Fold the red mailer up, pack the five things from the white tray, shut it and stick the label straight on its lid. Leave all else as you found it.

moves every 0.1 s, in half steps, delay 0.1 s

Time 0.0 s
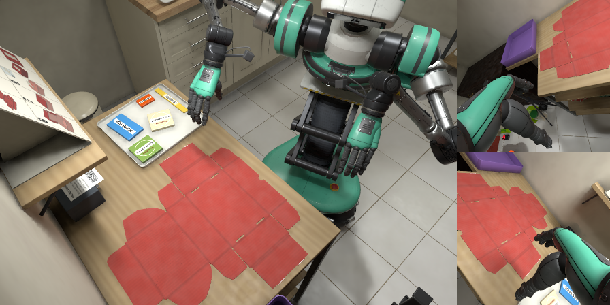C553 R484688432500600500455500411096t515488623i521606624m504606625r487607622l472604602e487649539 L581693389499600500546500589096t515512623i521394624m504394625r487393622l472396602e661695395

hold
B502502495
B508507483
B515513468
B521519454
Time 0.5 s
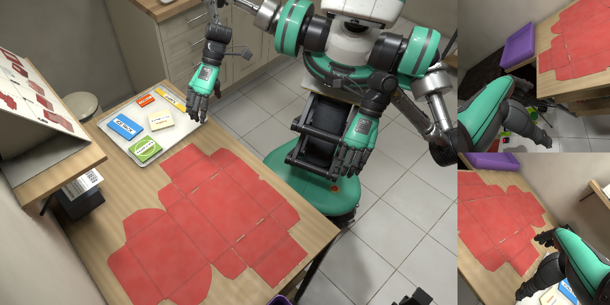C553 R482688436500600500450500413096t515488623i521606624m504606625r487607622l472604602e490649541 L576693387499600500551500586096t515512623i521394624m504394625r487393622l472396602e656695388

B527523443
R501500497 L501500497 B531526435
B532527432
B531526433
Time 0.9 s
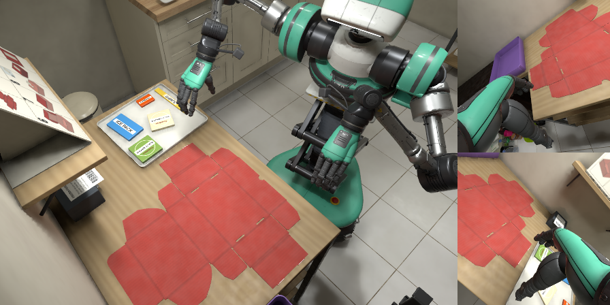C553 R475688442500600500437500423096t515488623i521606624m504606625r487607622l472604602e499649545 L560693379499600501564500577096t515512623i521394624m504394625r487393622l472396602e642695371

B528524439
B524521449
B518516461
B511509477
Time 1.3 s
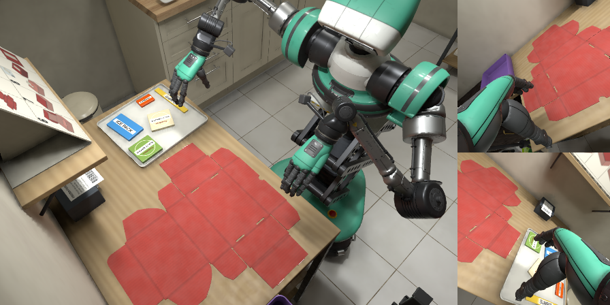C553 R469688451500600500424500435096t515488623i521606624m504606625r487607622l472604602e511649549 L542693374500600501576500565096t515512623i521394624m504394625r487393622l472396602e620695352

hold
hold
hold
hold
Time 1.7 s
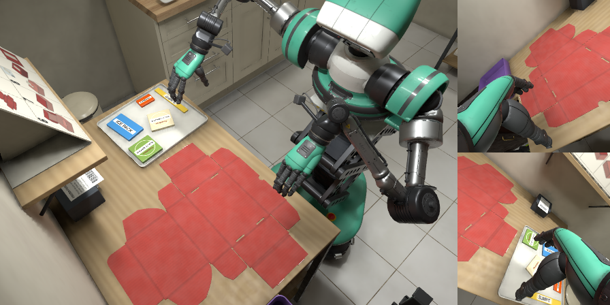C553 R468688453500600500423500437096t515488623i521606624m504606625r487607622l472604602e514649549 L539693374500600501578500562096t515512623i521394624m504394625r487393622l472396602e615695348

hold
hold
hold
hold
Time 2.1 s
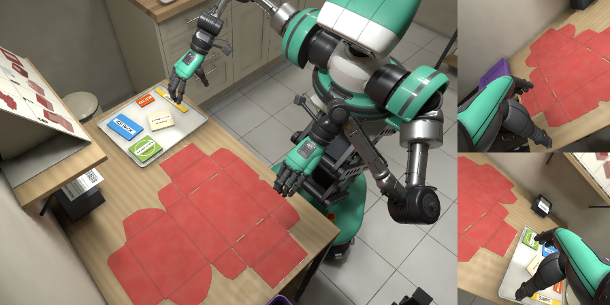C553 R468688453500600500423500436096t515488623i521606624m504606625r487607622l472604602e514649549 L539693374500600501578500563096t515512623i521394624m504394625r487393622l472396602e615695348

E495498
E477491
E455483
E443478
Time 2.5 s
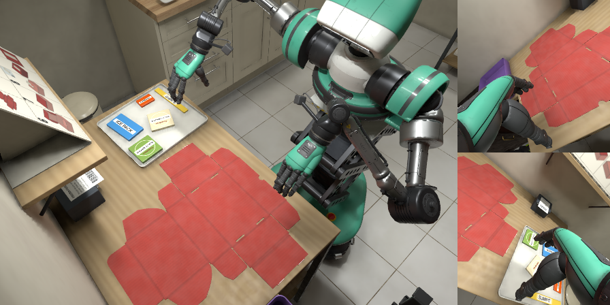C553 R468688453500600500423500436096t515488623i521606624m504606625r487607622l472604602e514649549 L539693374500600501578500563096t515512623i521394624m504394625r487393622l472396602e615695348

E454482
hold
hold
hold
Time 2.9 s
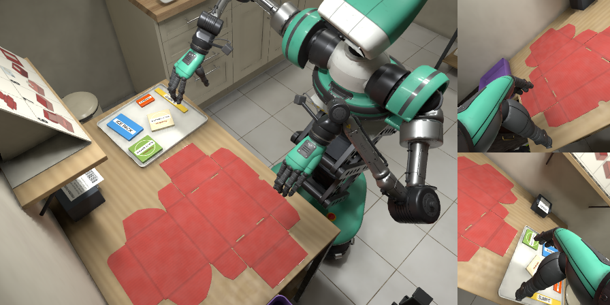C553 R468688453500600500423500436096t515488623i521606624m504606625r487607622l472604602e514649549 L540693374500600501578500563096t515512623i521394624m504394625r487393622l472396602e615695348

hold
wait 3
R502490501e504488502 L502490501e502492501
R502472501499500502500e510462503 L502472501499500502500e503478506
R504454502e513438500 L504456502e504466514
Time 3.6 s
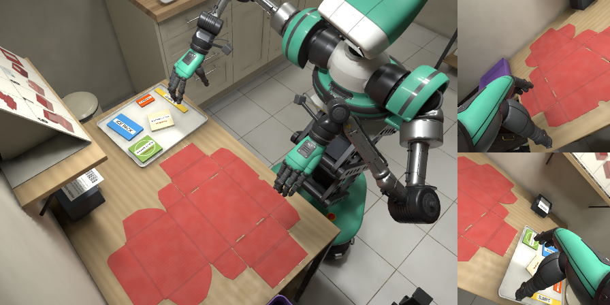C553 R468686453500600500423500436096t515488623i521606624m504606625r487607622l472604602e515645549 L539692374500600501578500563096t515512623i521394624m504394625r487393622l472396602e615693348

R504450502e513430500 L504450502e502464517
R502454501e511432497 L502454501e499466520
R498464499e509438496 L498464499e501472519
R496480498e505448496 L496482498501500498500e510478516
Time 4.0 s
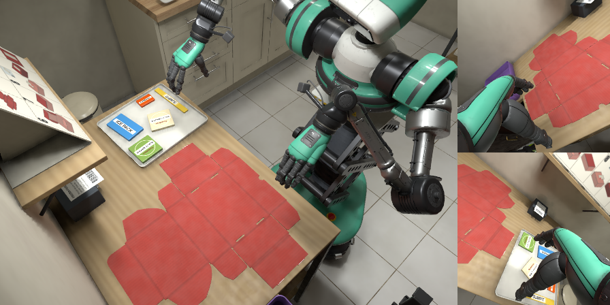C553 R469677453500600499423499436096t515488623i521606624m504606625r487607622l472604602e517634549 L540682374499600500578501563096t515512623i521394624m504394625r487393622l472396602e615687351

R496496498501500498500e500474496 Le507490508
hold
hold
L498496499
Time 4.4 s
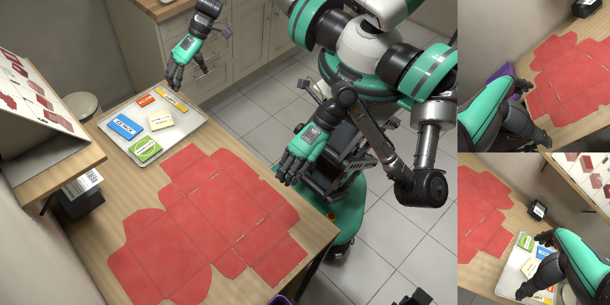C553 R468675453501600500423501436096t515488623i521606624m504606625r487607622l472604602e517627548 L540680374500600501578500563096t515512623i521394624m504394625r487393622l472396602e616684353

hold
hold
L491496495501502503500
L470492484503508508500e492508507
